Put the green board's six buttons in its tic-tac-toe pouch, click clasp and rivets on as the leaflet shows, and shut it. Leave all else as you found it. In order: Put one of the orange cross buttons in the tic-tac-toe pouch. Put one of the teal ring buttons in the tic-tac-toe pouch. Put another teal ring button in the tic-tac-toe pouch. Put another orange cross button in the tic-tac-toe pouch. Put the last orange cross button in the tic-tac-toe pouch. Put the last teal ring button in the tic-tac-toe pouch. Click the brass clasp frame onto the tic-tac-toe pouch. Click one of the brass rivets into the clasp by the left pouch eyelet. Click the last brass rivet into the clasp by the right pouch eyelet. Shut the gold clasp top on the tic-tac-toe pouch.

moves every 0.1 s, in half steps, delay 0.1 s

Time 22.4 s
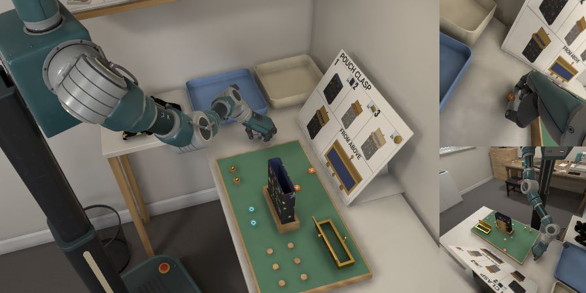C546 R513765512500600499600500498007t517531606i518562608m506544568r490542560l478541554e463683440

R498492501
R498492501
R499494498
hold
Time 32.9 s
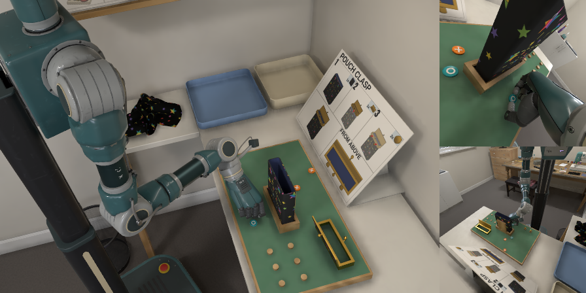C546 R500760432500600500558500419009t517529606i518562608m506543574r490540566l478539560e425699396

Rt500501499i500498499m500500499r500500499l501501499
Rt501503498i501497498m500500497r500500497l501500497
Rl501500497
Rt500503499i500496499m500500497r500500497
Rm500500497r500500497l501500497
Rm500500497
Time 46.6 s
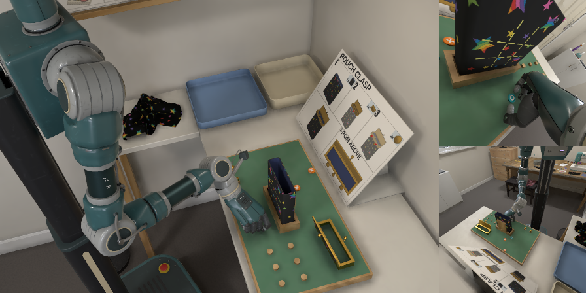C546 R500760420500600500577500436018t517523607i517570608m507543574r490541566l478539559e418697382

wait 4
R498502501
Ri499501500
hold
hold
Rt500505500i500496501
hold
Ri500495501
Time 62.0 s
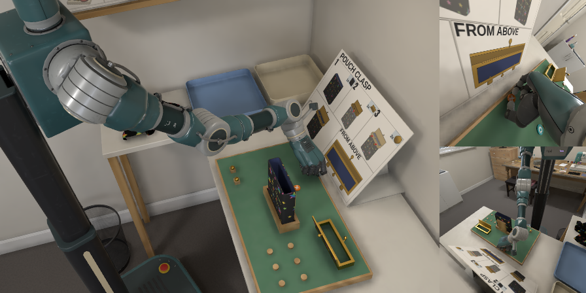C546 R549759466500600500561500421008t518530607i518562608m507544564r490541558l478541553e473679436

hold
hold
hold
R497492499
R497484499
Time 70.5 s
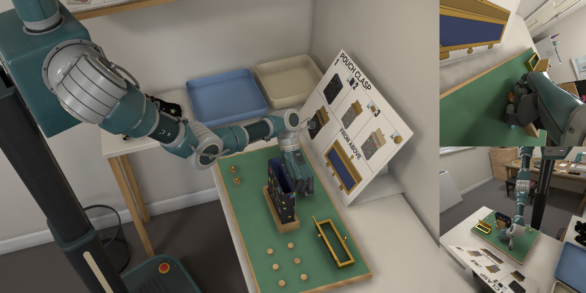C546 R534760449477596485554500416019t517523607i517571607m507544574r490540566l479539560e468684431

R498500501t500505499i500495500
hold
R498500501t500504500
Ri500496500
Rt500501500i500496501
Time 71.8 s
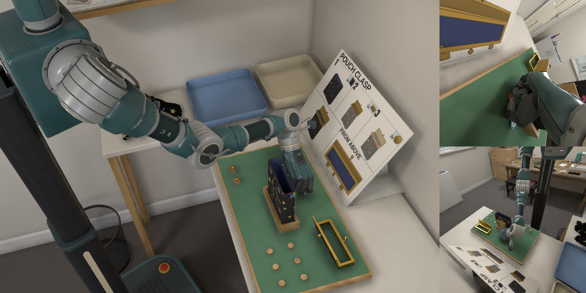C546 R535760450477596485554500416008t518530606i518562607m507544571r490540563l479539558e469684431

Rm500500497l500500497
Rm500500497r500500497
hold
Rm500500497r500501498l500501498
hold
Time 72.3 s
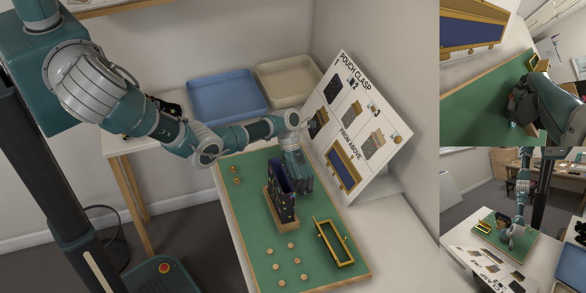C546 R535760450477596485554500416007t518530606i518562608m507544567r491540560l479539554e469684431

hold
Rm500501499r499501499l500501499
R497498499
hold
R497496499
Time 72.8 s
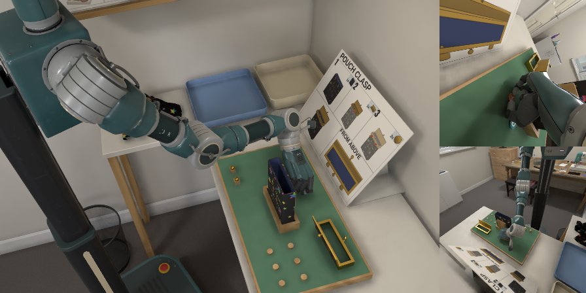C546 R535759450477596485554500416008t518531606i518562608m507545565r490542558l478541552e469684431

R497494499t500502498
R497492499
R497488502t500501499i500497499m500500501r500500501l500500501
R497488502m500499502
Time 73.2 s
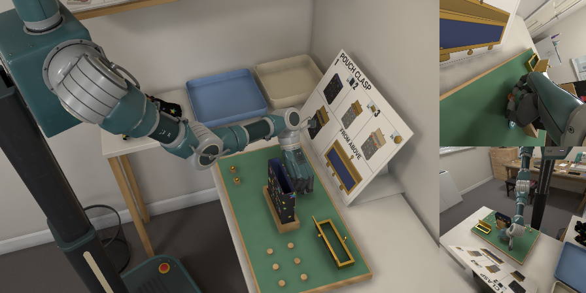C546 R535759449477596485554500416008t518531606i518562608m507545565r490542558l478541552e468684430

Rm500499502r500500502l501499502
Rm500500502
R497498499
hold
hold
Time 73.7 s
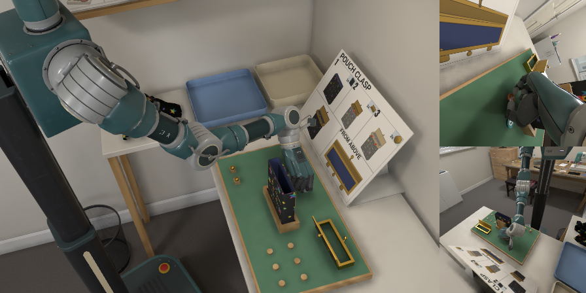C546 R535757450477596485554500416007t518531606i518562608m507544567r490542560l479540554e468685430

R498492501
R500484500
R502472503501498497500
R505464504
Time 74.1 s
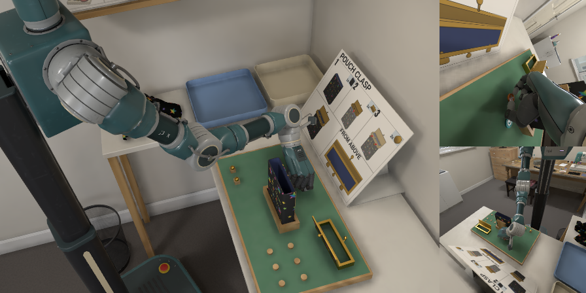C546 R535755450477596485554500416007t518531606i518562608m507544567r490542560l479540554e468685430

R507452508501498497500
R508442509503498496500e504502491
R507430508504496495500
R506422506505494493500
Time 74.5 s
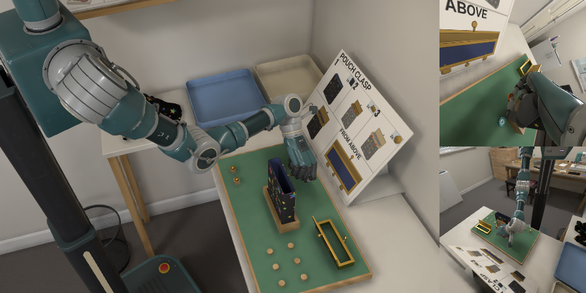C546 R537745451480597486555500417007t518531606i518562608m507544567r490542560l479540554e467686429

R500418504507492492500
R495416503508490489500t499501499i501496498
R494414501508488489500t499502499
R494416501508488489500i501495497m500500499r500500499l500501499e497508479
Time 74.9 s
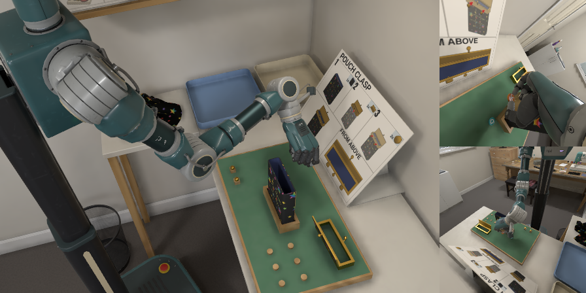C546 R538729452487599490560500420008t518531606i518562608m507544567r490542560l479540554e464689425

R494422497508488491500m500500498
R489434488508490491500r500501498l500501498
R475456468507490492500t500503498m500500498
R460478449504490495500
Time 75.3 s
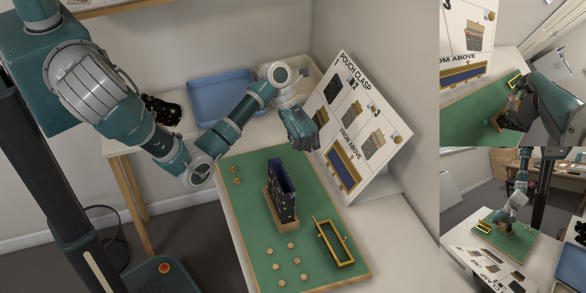C546 R537714451495600495566500425008t517530607i518562608m507544566r490542558l478541553e462691420

R451492438504490495500t500502498i501496498
R450496436504490495500t500503498i501495498
R450498436503490496500e454518427
R453498441503492496500e459514431
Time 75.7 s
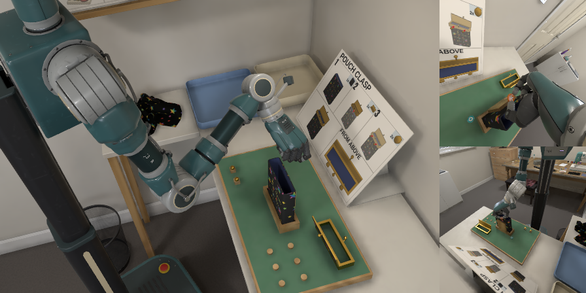C546 R528712439498600498572500430008t518530607i518562608m507544565r490542558l478541552e453696408

R464504452502494499500t499502499i500496498e461510444
R472514467502496499500t499501499i500497498m500500501l500500501e466506460
R483522482m500500502r500499501
R489526492500498500500r500499502l501499502
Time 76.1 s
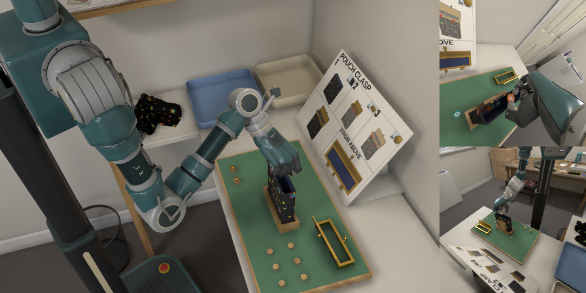C546 R521714430500600500574500433008t517530607i518562608m507544565r490542558l478541553e445698396

R495520498m500500502
R496512500
R498504501
hold
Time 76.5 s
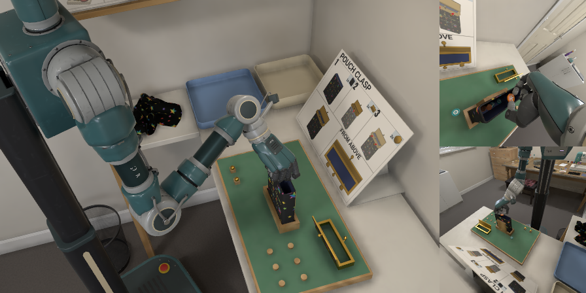C546 R520718429500600500575500434008t517530607i518562607m507544567r490541560l479540554e442698394

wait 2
Ri500498499
Rt500500501i500499500
Rt500499500i500501500
Rt500498500i500502500
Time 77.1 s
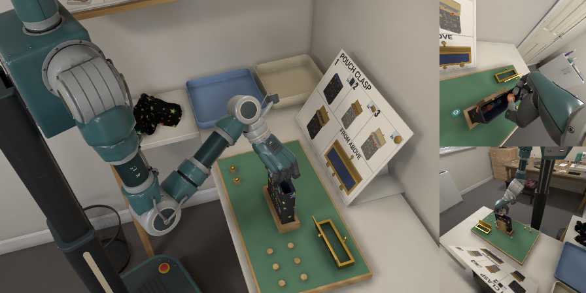C546 R521718429500600500575500434008t517530607i518562607m507544567r490541560l479540554e442698394

Rt500496499i500505500m500500501r500500501l500500501
Rt500493501i499508500m500499504r500499503l500500502
Rt500495500m500499505r500498503
Rm500500504r500499503l500500502
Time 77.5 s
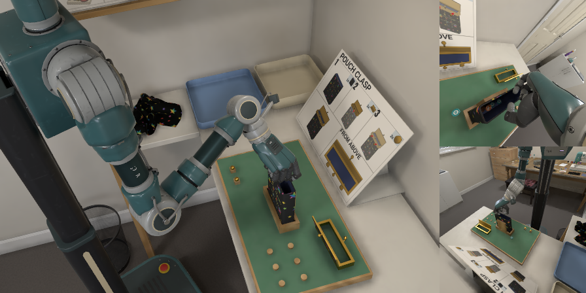C546 R521718429500600500575500434015t517526607i518567607m507544569r490541561l479540555e442698394

Rm499500503r500500502
Rr500500502l500500502
Rm500500501r500500502
hold
Rl500499501
hold
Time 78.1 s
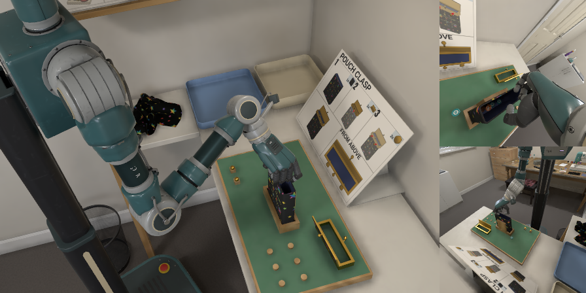C546 R521718429500600500575500434019t517523607i517571607m506543574r490540566l478539559e442698394

hold
R497492502
R497486502l501500500
R497482511499496498500
R497482520497492499500
R497488536495488503500
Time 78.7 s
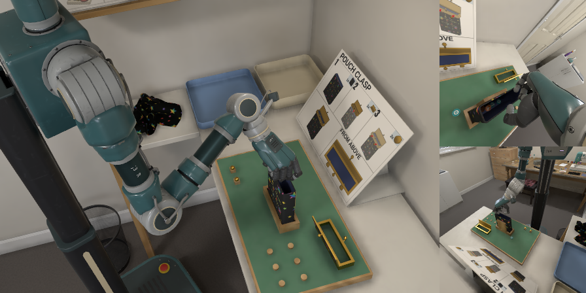C546 R521716430500600500575500434019t517523607i517571607m506543574r490540566l479539559e443698395

R500494548493484504500
R500498564491476505500
R498498574490472506500
R496498583488470507500
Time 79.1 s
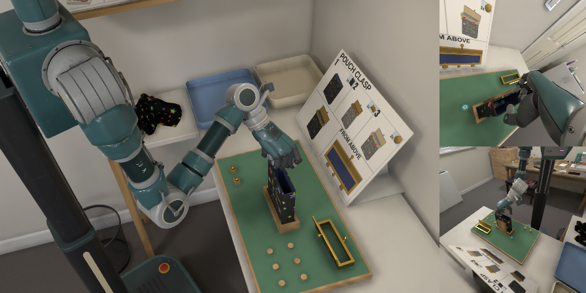C546 R521714439498600495583499444019t517523607i517571607m506543574r490540566l479539559e448698399

R497498584488470507500
R497500584488468507500
R499502579489468504500
R499518563487470505500
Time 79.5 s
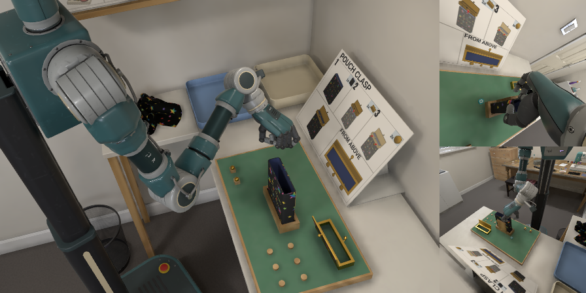C546 R521714455495599485593499463019t517523607i517571607m506543574r490540566l479539559e454696409

R499538539486470503500
R500558516485472502500
R501572497482472501500e507502471
R500578491482472501500
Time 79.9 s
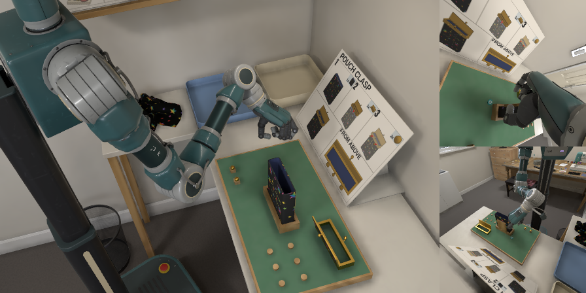C546 R522721464497596474599499483019t517523607i517571607m506543574r490540566l479539559e457695411

R501578490482470501500
R500578491484472500500
R498578488484472500500
R499572482486478499500
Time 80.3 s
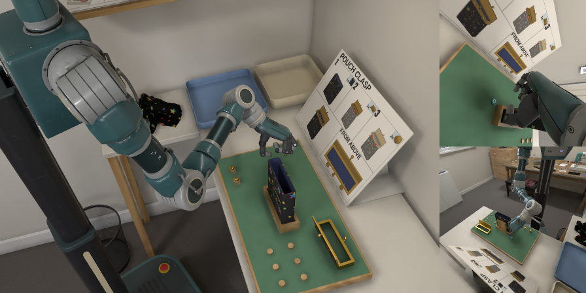C546 R522737462502592461600499503019t517523607i517571607m506543574r490540566l479539559e457695406

R502564478490482499500
R502554478496488500500
R503548477497494499500
R503536480
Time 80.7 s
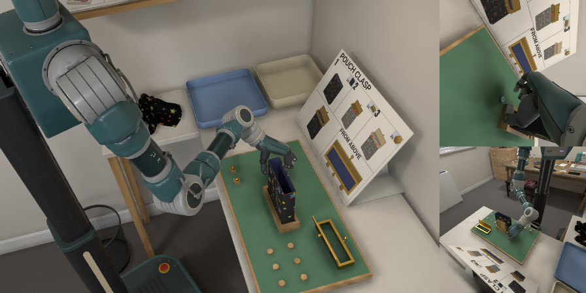C546 R523751458508589454599500516019t517523607i517571607m506543574r490540566l479539559e457695402

R501528486499498498500
R501516493500498500500
R500510496
hold
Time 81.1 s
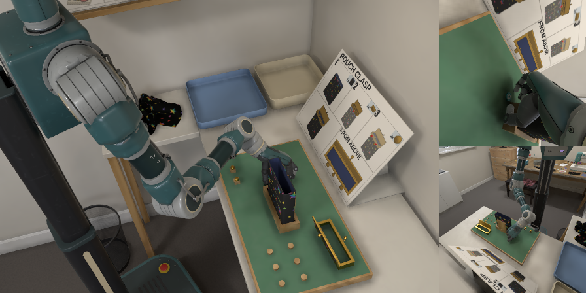C546 R524757454509588454598500518019t517523607i517571607m506543574r490540566l479539559e456695400

hold
hold
R497502504
R499504507
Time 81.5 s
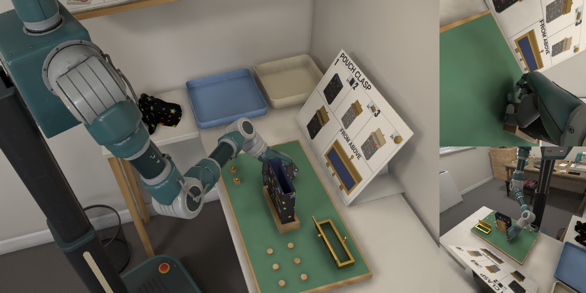C546 R524757454509588454598500518019t517523607i517571607m506543574r490540566l479539559e456695400

R499504507
R499504503
R498506501
R498506501
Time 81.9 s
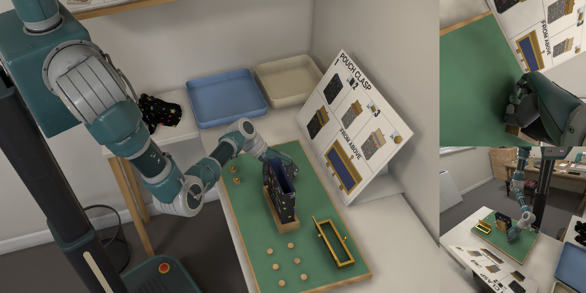C546 R525759455509588454598500518019t517523607i517571607m506543574r490540566l479539559e457695402

hold
hold
R499502498t500503500i500497501
Rt501505500i501495501
Ri501495500
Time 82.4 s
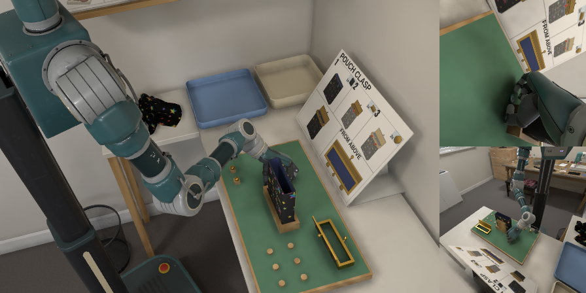C546 R525759455509588454598500518018t517524607i517570607m506543574r490540566l479539559e457695402

R496504497i501495500
Rt500502500i500495500
Ri500495500
Rt500502500i500495501
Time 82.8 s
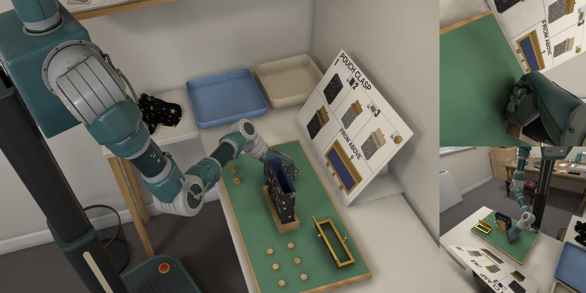C546 R525759455509588454598499518010t517528606i518564607m506543574r490540566l479539559e457695402

Rt500503500i500495501
Rt500500499i500499499
Rt501503498i501498498m500500497r500501498l500500498
Rr500500497
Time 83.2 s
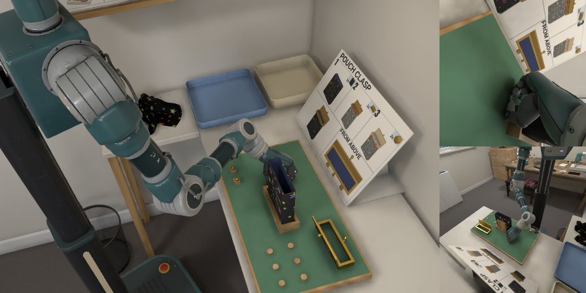C546 R525759455509588454598499518009t517529606i518562607m506544574r490540566l479539559e457695402

Rt501504499i501496499m500500497r500500497l501500497
Rt500502499m500500497r500500497
Rt500502499m500500497r500500497l500500498
Rm500500497r500500497l500500498
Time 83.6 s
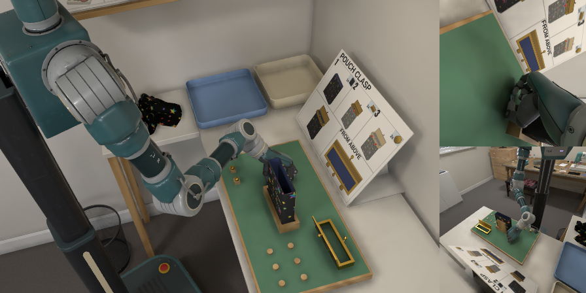C546 R525759455509588454598499518008t517530606i518563607m507544569r490540562l479539556e457695402

hold
Rm500500497r500501498l500501498
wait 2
R496502500m500501499r499501499l500501499
hold
R497500499
hold
R497498499
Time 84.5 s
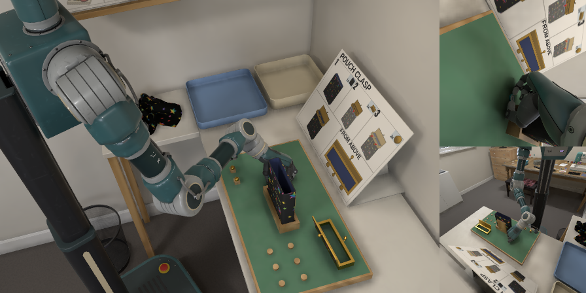C546 R525759455509588454598500518008t517530606i518563608m507545565r490542558l478541552e457695402

R496496500
R496494500r500501500
R497492502t500501499i500497499m500500502r500500501l501500501
R497490502
